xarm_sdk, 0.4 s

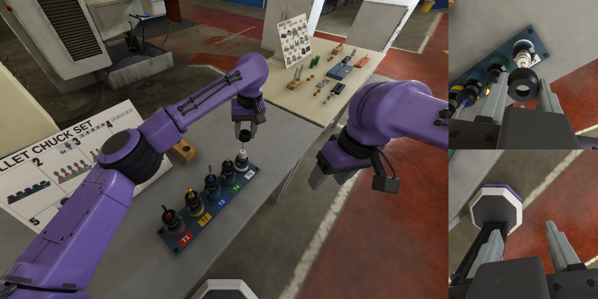R 356 -248 1103, 1 0 -100, 19 -98 0, 59. L 561 -69 1063, 0 0 -100, 3 -100 0, 40. Base. Head 0 49. Camera 129 0 1475, 66 0 -75, 0 -100 0
right.set_servo_cartesian([356.2, -247.6, 1103.4, 179.9, -0.3, 11.1])
right.set_gripper_position(535)
left.set_servo_cartesian([561.0, -69.5, 1062.8, 179.9, 0.0, 1.9])
left.set_gripper_position(364)
base.move(0.0, 0.0, 0.0)
head.move(-0.1, 48.7)

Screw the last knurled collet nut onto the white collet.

right.set_servo_cartesian([356.0, -247.6, 1103.5, 179.9, -0.3, 11.1])
left.set_servo_cartesian([559.2, -69.9, 1056.0, 179.9, 0.0, 1.9])
left.set_gripper_position(273)
base.move(-0.1, 0.0, 0.0)
